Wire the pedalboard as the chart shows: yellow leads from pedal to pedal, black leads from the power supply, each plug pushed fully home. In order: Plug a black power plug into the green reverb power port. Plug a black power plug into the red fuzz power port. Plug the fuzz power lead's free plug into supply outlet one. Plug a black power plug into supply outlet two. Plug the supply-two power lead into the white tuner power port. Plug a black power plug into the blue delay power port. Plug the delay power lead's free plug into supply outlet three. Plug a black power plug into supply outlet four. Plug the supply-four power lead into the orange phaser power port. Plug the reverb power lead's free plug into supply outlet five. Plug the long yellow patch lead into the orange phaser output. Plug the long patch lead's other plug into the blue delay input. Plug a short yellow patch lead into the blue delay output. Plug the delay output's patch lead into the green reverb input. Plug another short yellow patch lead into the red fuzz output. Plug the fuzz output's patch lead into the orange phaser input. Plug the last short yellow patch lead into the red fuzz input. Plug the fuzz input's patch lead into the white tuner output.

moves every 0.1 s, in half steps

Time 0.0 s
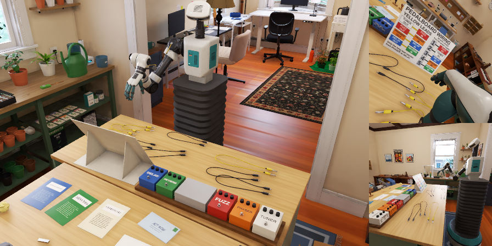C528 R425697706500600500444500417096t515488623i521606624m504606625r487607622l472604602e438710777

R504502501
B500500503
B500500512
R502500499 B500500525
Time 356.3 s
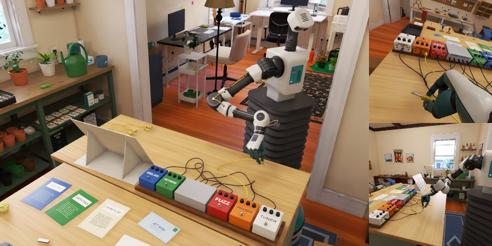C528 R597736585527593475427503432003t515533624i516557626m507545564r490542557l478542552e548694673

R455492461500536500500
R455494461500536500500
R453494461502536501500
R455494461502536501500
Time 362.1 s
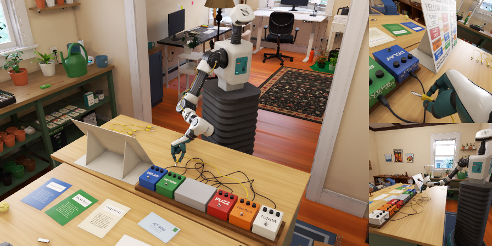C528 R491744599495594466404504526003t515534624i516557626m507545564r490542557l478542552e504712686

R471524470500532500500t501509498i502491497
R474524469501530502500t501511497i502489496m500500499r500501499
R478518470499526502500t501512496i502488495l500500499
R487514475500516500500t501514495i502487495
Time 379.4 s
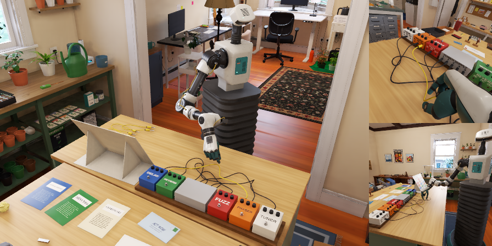C528 R546744599537593493482500402009t515530625i516564626m506543574r490540566l479539559e501716700

B489491492
B482486488
B477481484
B472478480
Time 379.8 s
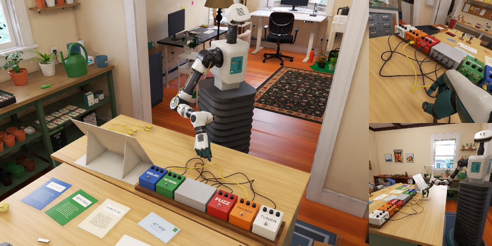C528 R531744605536593492479500402009t515530625i516564626m506543574r490540566l479539559e492715706

B468475477
B465473475
B464471474
B464471474
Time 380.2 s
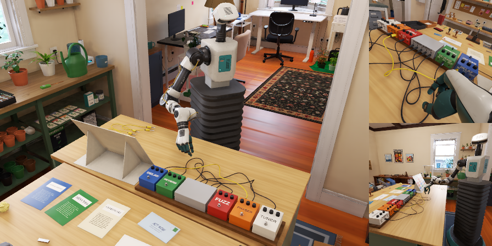C528 R506744617536593490472500404009t515530625i516564626m506543574r490540566l479539559e475716720

B465472475
B466474476
B469476478
B473478481
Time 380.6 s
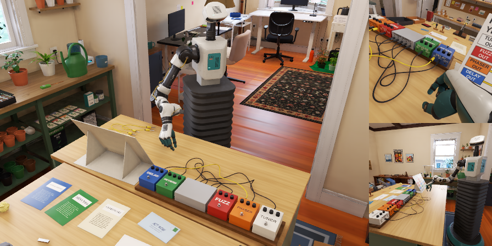C528 R482744631535593487465500406009t515530625i516564626m506543574r490540566l479539559e458716736

B479483485
B484487488
B490492493
B495496497
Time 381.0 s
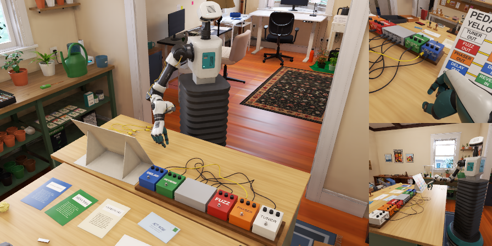C528 R472744637535593486463500407009t515530625i516564626m506543574r490540566l479539559e450716744

B497497497
B494492494
B489486490
B484481487
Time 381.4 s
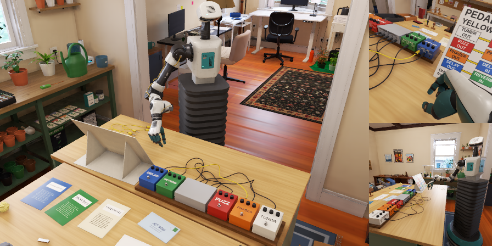C528 R466744640534593486461500408009t515530625i516564626m506543574r490540566l479539559e445716747

B481477483
B478473480
B475470477
B473468476
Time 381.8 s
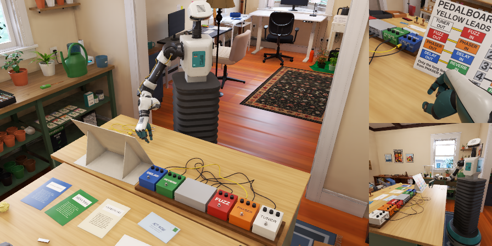C528 R445744651533593484455500410009t515530625i516564626m506543574r490540566l479539559e432716759

B472467475
B472467475
B472467475
B474468477
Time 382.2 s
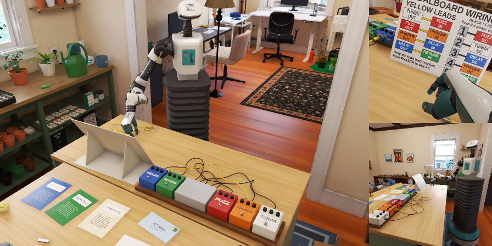C528 R421744666532593481449500414009t515530625i516564626m506543574r490540566l479539559e416716774

B476471479
B479475481
B483480484
B487484488
